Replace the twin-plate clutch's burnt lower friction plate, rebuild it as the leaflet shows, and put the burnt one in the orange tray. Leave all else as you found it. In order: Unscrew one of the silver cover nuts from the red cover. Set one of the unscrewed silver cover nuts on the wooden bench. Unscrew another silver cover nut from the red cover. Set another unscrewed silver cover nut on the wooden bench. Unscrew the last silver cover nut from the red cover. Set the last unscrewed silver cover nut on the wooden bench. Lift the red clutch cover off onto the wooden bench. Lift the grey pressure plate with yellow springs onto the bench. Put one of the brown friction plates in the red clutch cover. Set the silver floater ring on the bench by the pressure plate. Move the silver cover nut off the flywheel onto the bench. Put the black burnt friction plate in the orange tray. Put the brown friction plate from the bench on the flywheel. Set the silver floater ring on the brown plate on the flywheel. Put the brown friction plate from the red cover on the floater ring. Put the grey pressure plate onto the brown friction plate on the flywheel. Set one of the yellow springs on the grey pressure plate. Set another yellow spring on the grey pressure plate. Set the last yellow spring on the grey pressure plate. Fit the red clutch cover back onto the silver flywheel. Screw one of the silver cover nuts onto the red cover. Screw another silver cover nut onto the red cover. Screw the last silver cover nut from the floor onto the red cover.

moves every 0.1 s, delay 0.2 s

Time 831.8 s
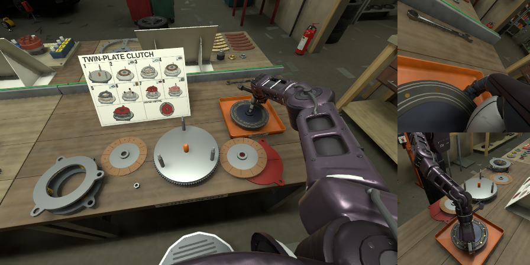C551 R565635397495600496557507582075t513496605i519584606m505585605r492536547l482535543e559564317 E487552

R499501497
hold
hold
hold
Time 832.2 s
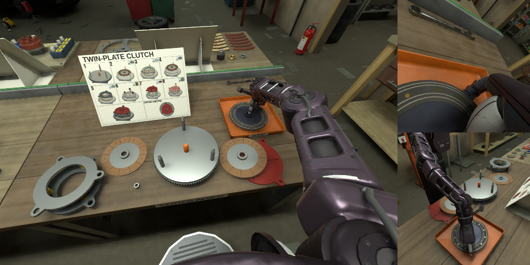C551 R565638397495600496557507582075t514496605i519584606m505585605r492536547l482535543e558565317 E487552

R499497498t499524501i500486502
R499497498499500500500
hold
R499498497
